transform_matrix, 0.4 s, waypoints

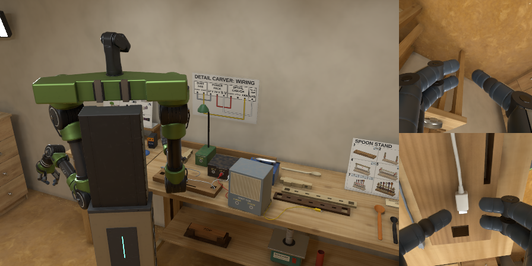R 509 -190 917, -1 12 -99, -88 46 7, 30, tips 0 -24 130, 12 23 131, -12 23 131. L 327 450 987, 31 3 -95, -9 100 0, 15, tips 0 17 145, 12 -16 146, -12 -16 146. Base. Camera -1367 -252 2030, 91 -5 -42, -6 -100 0
right matrix: -0.469 -0.883 -0.012 0.509 -0.877 0.464 0.125 -0.190 -0.105 0.069 -0.992 0.917; gripper: 0.030; thumb: 0.000 -0.024 0.130; index: 0.012 0.023 0.131; middle: -0.012 0.023 0.131
left matrix: -0.946 -0.090 0.310 0.327 -0.086 0.996 0.027 0.450 -0.312 -0.001 -0.950 0.987; gripper: 0.015; thumb: 0.000 0.017 0.145; index: 0.012 -0.016 0.146; middle: -0.012 -0.016 0.146
base: 0.000 0.000 0.000

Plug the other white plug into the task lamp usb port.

right matrix: -0.491 -0.871 -0.012 0.509 -0.865 0.486 0.125 -0.192 -0.103 0.072 -0.992 0.881; gripper: 0.028; thumb: 0.000 -0.024 0.129
left matrix: -0.946 -0.090 0.311 0.327 -0.086 0.996 0.027 0.450 -0.312 -0.001 -0.950 0.987; gripper: 0.016
